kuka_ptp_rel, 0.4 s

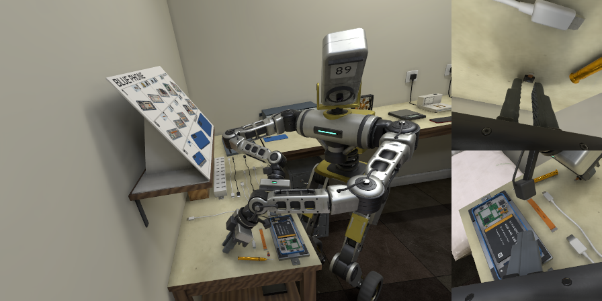R joints 81 38 -97 129 -153 64 75, 441 -18 56, 67 41 -62, 52 -85 0, 0. L joints 78 6 -84 58 65 -51 -160, 638 -59 17, 49 -37 -79, 60 80 0, 16. Torso joints 323. Base. Camera 899 425 612, -51 -75 -41, -77 62 -17

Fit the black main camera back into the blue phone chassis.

L: PTP_REL {A1 0.17, A2 0.07, A3 0.08, A4 0.14, A5 0.08, A6 -0.21, A7 0.03}
L: GRIP(9.7)
